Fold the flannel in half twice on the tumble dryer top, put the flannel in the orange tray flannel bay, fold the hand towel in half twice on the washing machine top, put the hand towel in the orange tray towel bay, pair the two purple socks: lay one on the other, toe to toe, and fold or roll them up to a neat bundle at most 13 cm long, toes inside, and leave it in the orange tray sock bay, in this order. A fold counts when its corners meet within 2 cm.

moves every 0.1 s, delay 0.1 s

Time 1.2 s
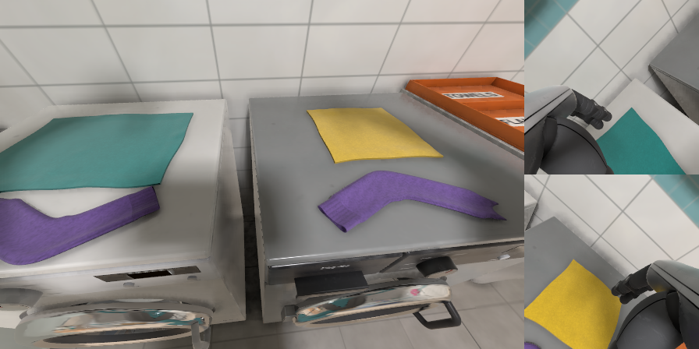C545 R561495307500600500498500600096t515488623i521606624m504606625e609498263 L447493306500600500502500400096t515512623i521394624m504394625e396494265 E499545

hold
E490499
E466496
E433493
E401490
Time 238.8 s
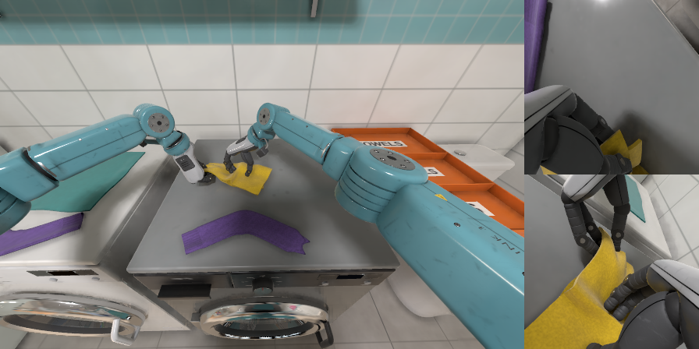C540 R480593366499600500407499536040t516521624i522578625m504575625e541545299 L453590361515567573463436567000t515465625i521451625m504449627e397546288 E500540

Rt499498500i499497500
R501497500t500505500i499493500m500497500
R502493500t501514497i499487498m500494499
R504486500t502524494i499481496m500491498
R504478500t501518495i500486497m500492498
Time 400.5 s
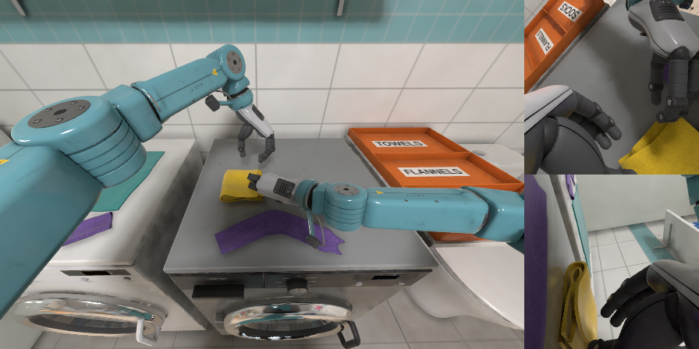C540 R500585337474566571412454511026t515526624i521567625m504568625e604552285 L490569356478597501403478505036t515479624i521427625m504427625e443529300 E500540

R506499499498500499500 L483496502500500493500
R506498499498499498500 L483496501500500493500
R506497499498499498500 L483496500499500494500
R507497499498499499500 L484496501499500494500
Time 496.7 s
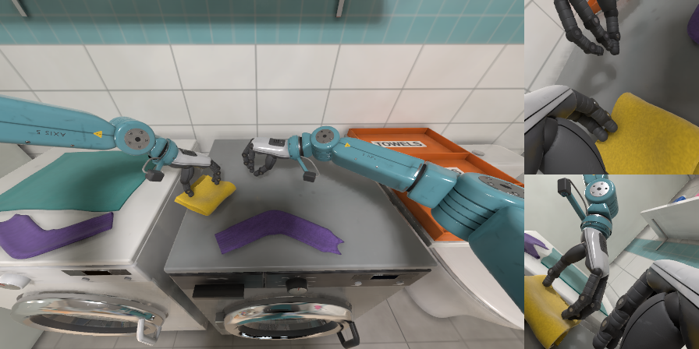C540 R487578352440579512423438515009t508509624i518528615m505538619e586555295 L456589344500600500426500433063t515494624i521415625m504415626e397508280 E500540

Li500501500
L500500500500501500500t500498500
L500500500500504500500
L500500500500507500500m500501500
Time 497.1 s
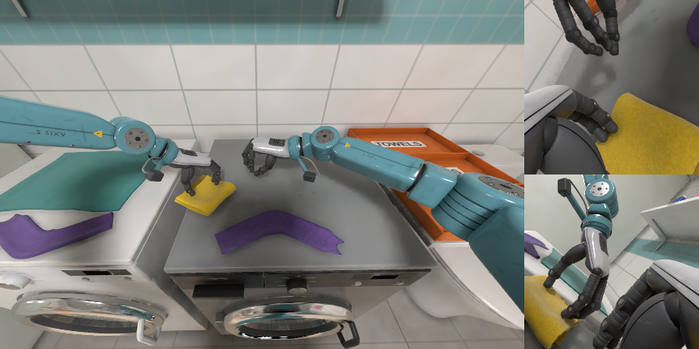C540 R488578352440579512423438515009t508509624i518528615m505538619e586555295 L456589344499600500424499435058t515490624i521416625m504416625e396509280 E500540

L500499500500512500500
L500500500500516500500
L500500500500517500500
L500500500500518499500
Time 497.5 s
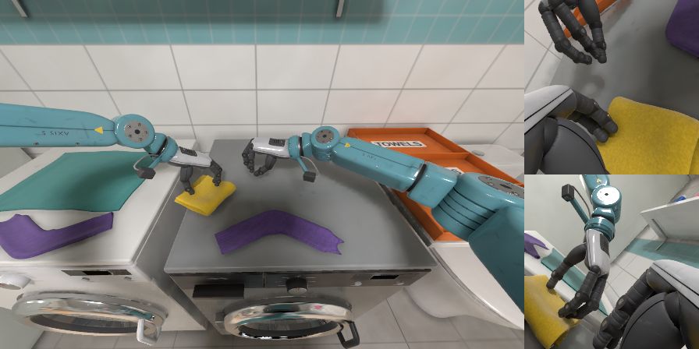C540 R488578352440579512423439515009t508509624i518528615m505538619e586555295 L456589344499600500412499452057t515489624i521417625m504417625e393517281 E500540

L500499501500518499500
L500500501500517500500
L500500500500513500500
L500501500500509500500
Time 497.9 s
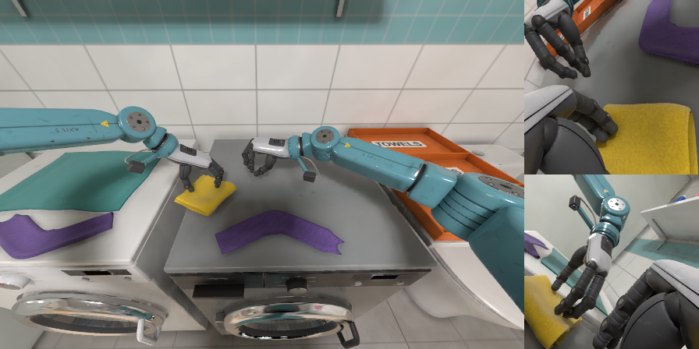C540 R487578352440579512423439515009t508509624i518528615m505538619e586555295 L456589344500600500403500474057t515489624i521417625m504417625e393524283 E500540

hold
hold
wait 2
L500501500
L500503500
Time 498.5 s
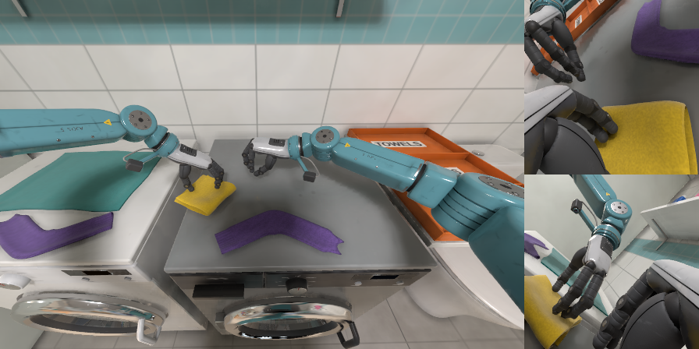C540 R488578352440579512423438515009t508509624i518528615m505538619e586555295 L456589344500600500402500478057t515489624i521417625m504417625e393524284 E500540

L500504499
L501504499
L500504500
L500504501
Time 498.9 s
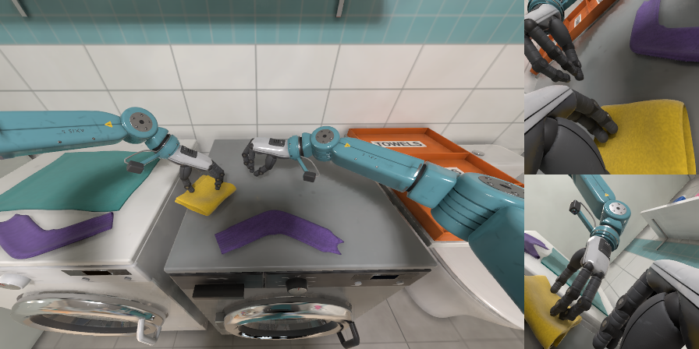C540 R488578352440579512423438515009t508509624i518528615m505538619e586555295 L456591344500600500402500478057t515489624i521417625m504417625e393525284 E500540

L500504501
L500500500i500501500
Lm501499501
hold
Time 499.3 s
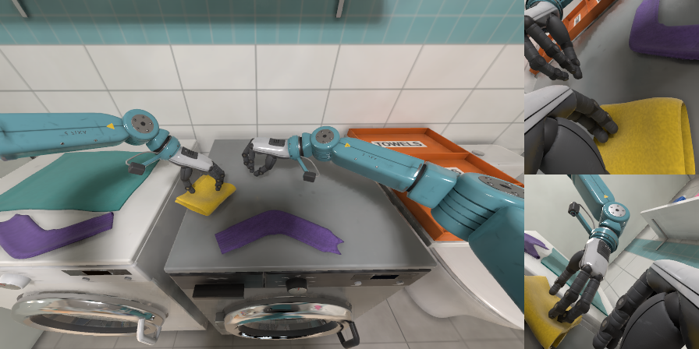C540 R488578352440579512423438515009t508509624i518528615m505538619e586555295 L456591344500600500402500478057t515489624i521417625m504417625e393525284 E500540

hold
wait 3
L500501500500499500500
L499501500500497500500i500501501
L499500500500494500500t501500500
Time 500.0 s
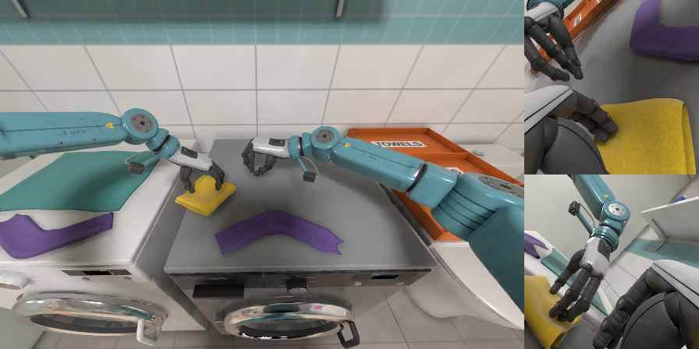C540 R487578352440579512423438515009t508509624i518528615m505538619e586555295 L456591344500600500403500477057t515489624i521417625m505417626e393525284 E500540

L499501499500492501500
L498501498500490500500m499500500
L497501498500489500500
L497500498500488500500
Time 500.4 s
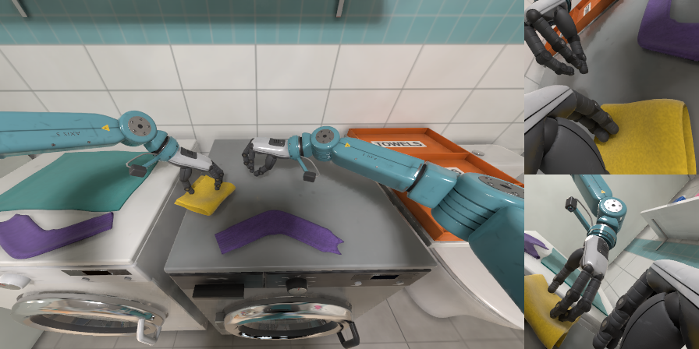C540 R487578352440579512423438515009t508509624i518528615m505538619e586555295 L455591343500600500407500465057t515489624i521417626m504417626e391522282 E500540

L497501498500488500500i500500499
L496501498500488500500
L495501498500489500500
L496501498500490500500m500500499
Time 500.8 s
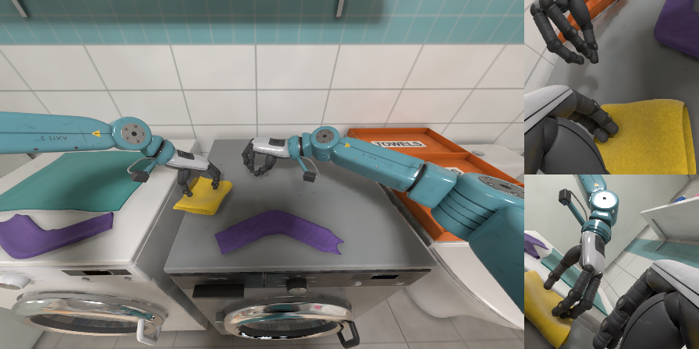C540 R488578352440579512423438515009t508509624i518528615m505538619e586555295 L454591342500600500414500449057t515489624i521417625m504417626e391517279 E500540

L496501498499491501500
L497500498499493501500
L498501499500495500500
L498501500
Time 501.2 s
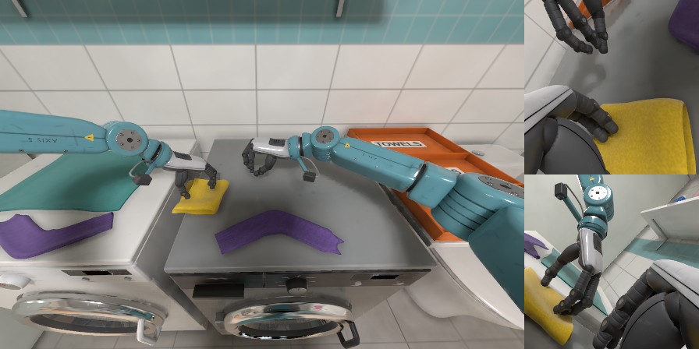C540 R487578352440579512423438515009t508509624i518528615m505538619e586555295 L453591342500600500421500439057t515489624i521417625m504417625e391513278 E500540

L499501500500499500500
Li499501500m500500501
hold
hold
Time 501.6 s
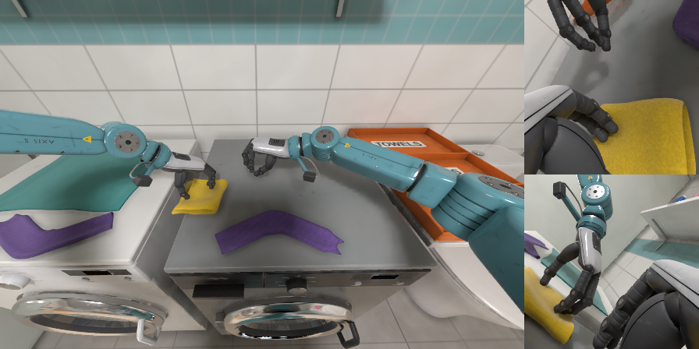C540 R487578352440579512423438515009t508509624i518528615m505538619e586555295 L452591342500600500422500438057t515489624i521417625m504417625e391513278 E500540

L500496500501502499500t500504500i500497500m501497500
L499491500502504497500m501497500
L498487500503506495500m501496500
L497485500504507493500t500501500m500499500
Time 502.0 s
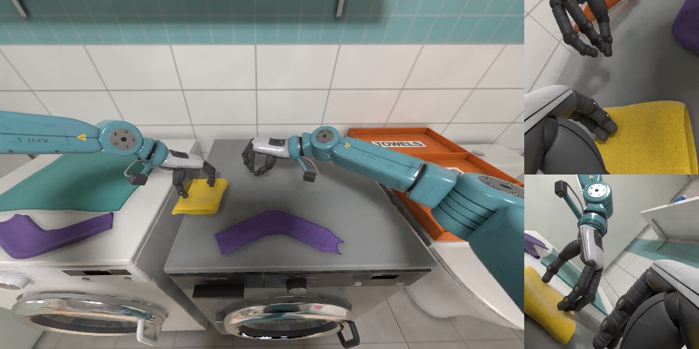C540 R488578352440579512423438515009t508509624i518528615m505538619e586555295 L452588342504600503419505442063t515492624i521415625m505414625e388515276 E500540

L494487500505509491500
L488490502505511489500
L482491504505512488500t500499500
L479492505505512487500
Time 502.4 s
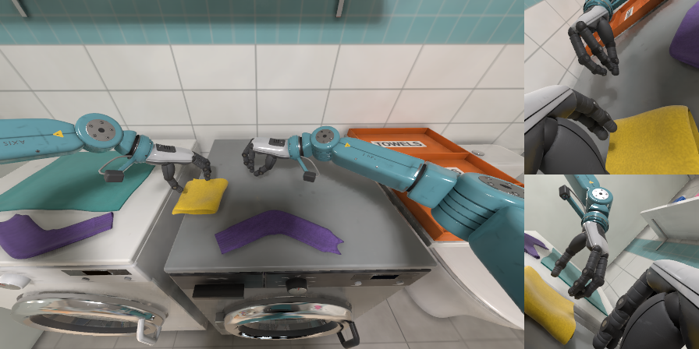C540 R488578352440579512423438515009t508509624i518528615m505538619e586555295 L448583342520598508413521456063t515492624i521415625m505414625e380527271 E500540

L477493506505512488500
L477494506505512488500
L481495506506512488500
L485498507506512488500
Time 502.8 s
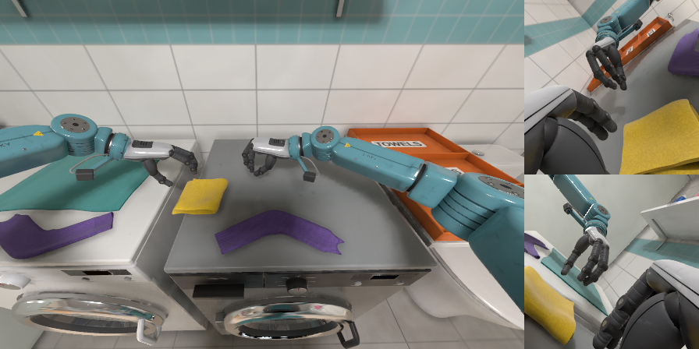C540 R488578352440579512423439515009t508509624i518528615m505538619e586555295 L440579345539592510412540473063t515492624i521415625m505414625e377537270 E500540

L488501508504512487500
L490505510502511487500
L493509509502510488500
L496512508502509490500
